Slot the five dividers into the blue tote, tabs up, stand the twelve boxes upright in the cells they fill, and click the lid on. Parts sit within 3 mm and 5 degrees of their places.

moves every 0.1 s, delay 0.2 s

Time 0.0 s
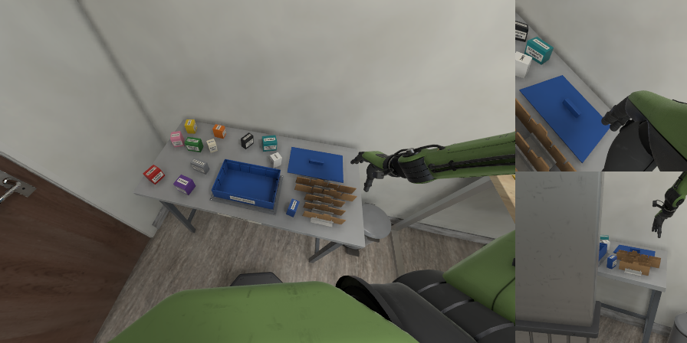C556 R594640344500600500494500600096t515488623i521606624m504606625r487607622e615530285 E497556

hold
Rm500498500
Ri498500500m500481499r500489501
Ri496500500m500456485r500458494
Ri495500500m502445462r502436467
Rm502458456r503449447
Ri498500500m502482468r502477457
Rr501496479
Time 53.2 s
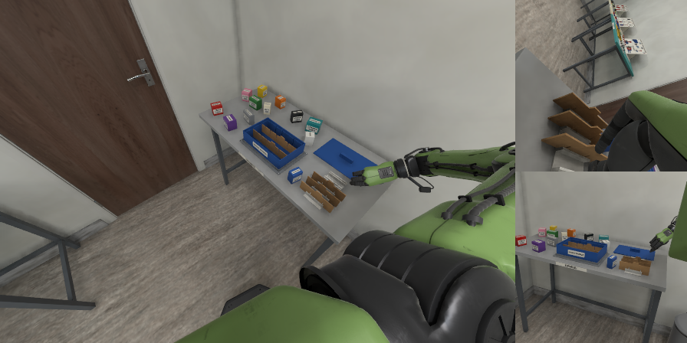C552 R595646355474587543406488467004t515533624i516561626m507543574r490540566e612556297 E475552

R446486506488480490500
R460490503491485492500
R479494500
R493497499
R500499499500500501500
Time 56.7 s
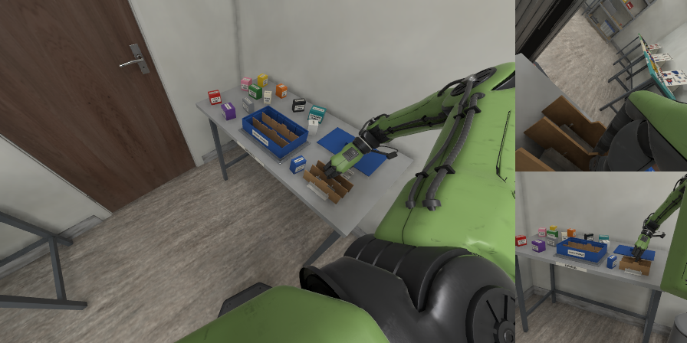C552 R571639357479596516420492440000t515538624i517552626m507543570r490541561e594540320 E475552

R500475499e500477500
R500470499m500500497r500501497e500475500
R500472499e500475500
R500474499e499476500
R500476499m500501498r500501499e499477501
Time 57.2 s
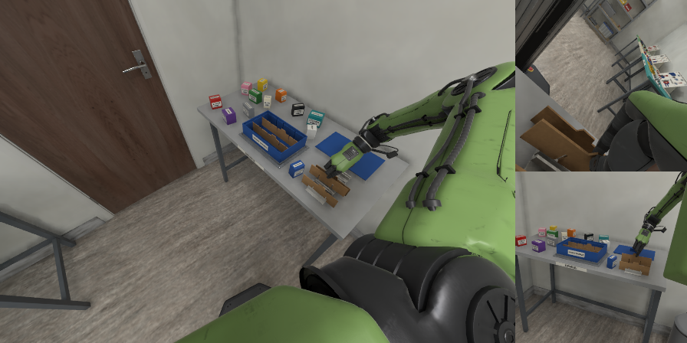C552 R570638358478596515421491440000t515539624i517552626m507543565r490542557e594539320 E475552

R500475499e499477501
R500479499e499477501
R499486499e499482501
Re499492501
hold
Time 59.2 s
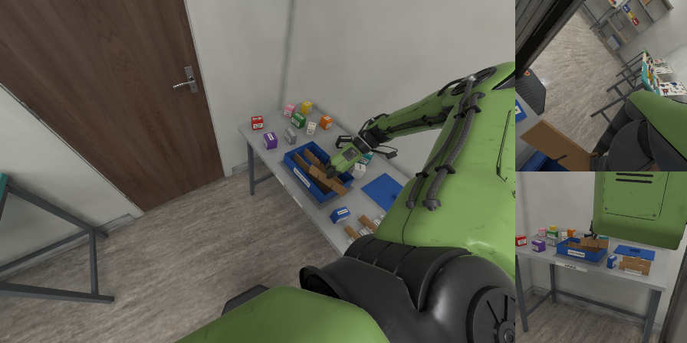C552 R570639357479597515420492440000t515539624i517552626m507544563r490543556e595540319 E475552

hold
R503498496
Rt502510497m500501499
hold
R498501502
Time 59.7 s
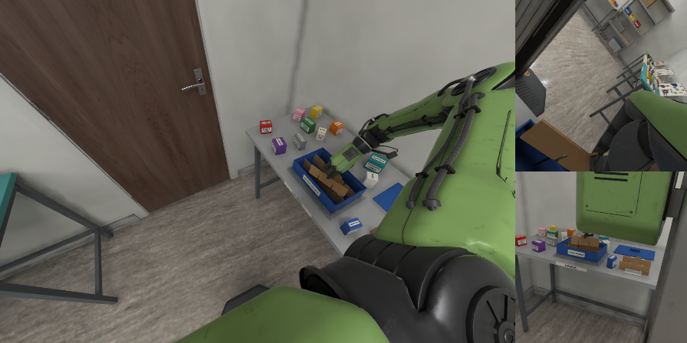C552 R570639358479596516420492440000t515539624i517552626m507544563r490543556e594540320 E475552

hold
hold
hold
hold
hold
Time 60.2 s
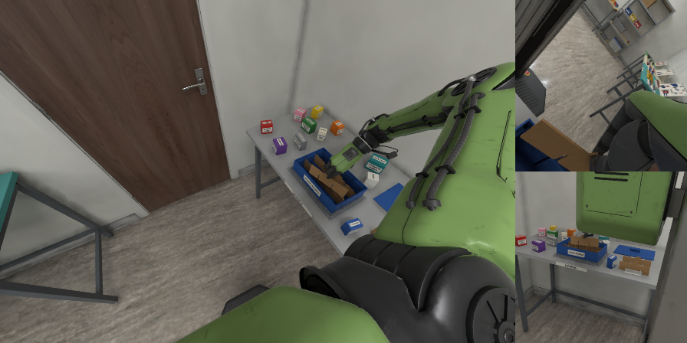C552 R570639357479596516420492440000t515539624i517552626m507545562r490543556e594540320 E475552

R499500504500506500500 B500500500
R498499507501513499500
R497499512501520499500
R496499516501525499500
R496500519500528499500
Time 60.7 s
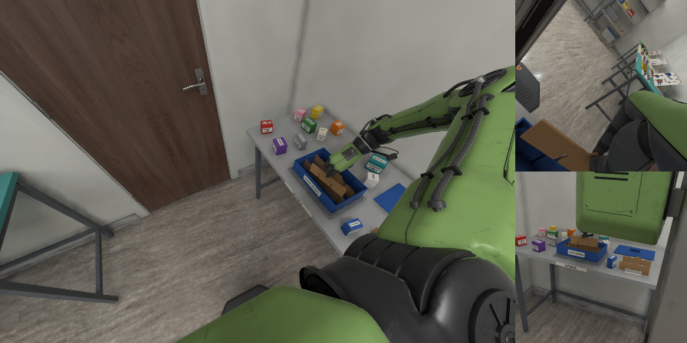C552 R570640359482597519414493450000t515539624i517552626m507545562r490543556e596540318 E475552

R496500520500528499500
R497501520500528499500
R497500520500529499500
R498499521499529500500
R499499521499528500500
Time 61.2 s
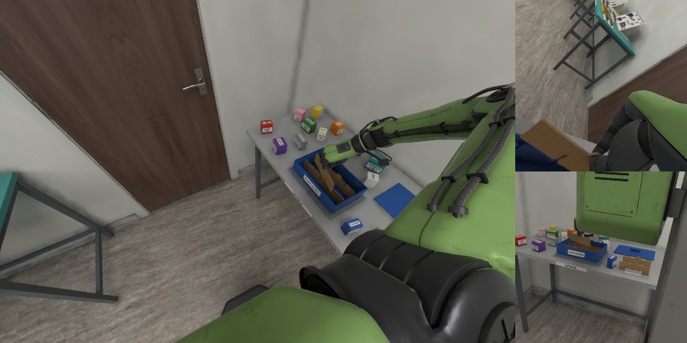C552 R569639370496597524400495502000t515539624i517552626m507545562r490543556e603541311 E475552

R501499521499528500500
R502499519500528499500
R503498518500528499500
R504498517501528500500
R504498516501528500500
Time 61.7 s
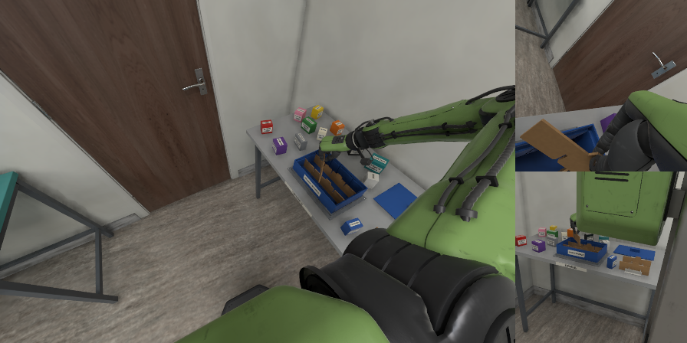C552 R570639378507597522411496545000t515539624i517552626m507545562r490543556e603541310 E475552

R504499515502528500500
R504500513503528500500
R503501510504527500500
R501501507504522500500
R500501504503516500500
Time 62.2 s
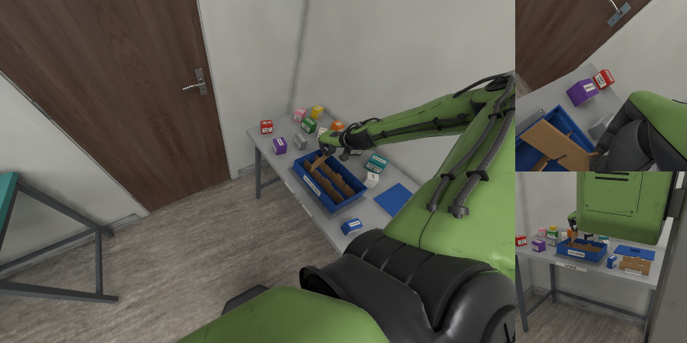C552 R572639385518597518448494585000t515539624i517552626m507545562r490543556e598537315 E475552

R499501502502509500500
hold
Rt503511497i501491497
hold
hold
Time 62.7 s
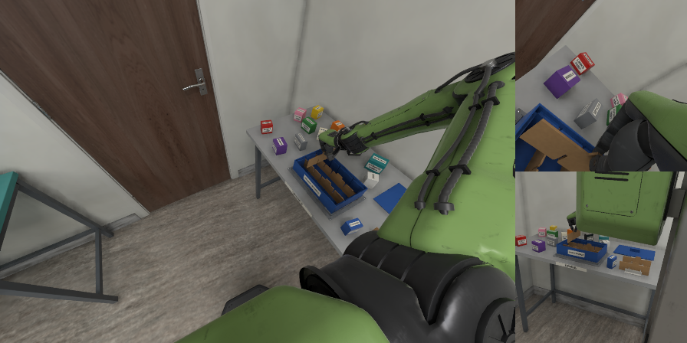C552 R572639387520596518461491592000t515539624i517552626m507545562r490543556e594535319 E475552

R500500500
hold
R500501500
R500502500e501503499
R500502500e502504499
R500503500e502504499
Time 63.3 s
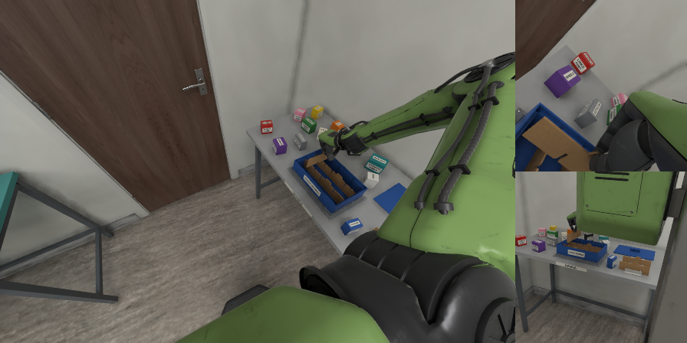C552 R572639387521596518461491592000t515540624i516553626m507545562r490543556e594535319 E475552

R499503500e500503500
R499503500e500504500
R499503500e501504500
R500504500t502509496e501505499
R500505500e501505499
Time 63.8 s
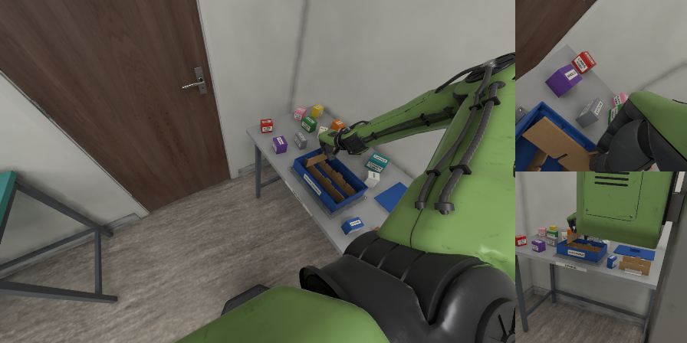C552 R572639387520596518461491592000t515540624i516553626m507545562r490543556e594535319 E475552

R500505500e500505500
R500505500e500505500
R500505500e501505500
R500505500e501506499
R500505500e501506500
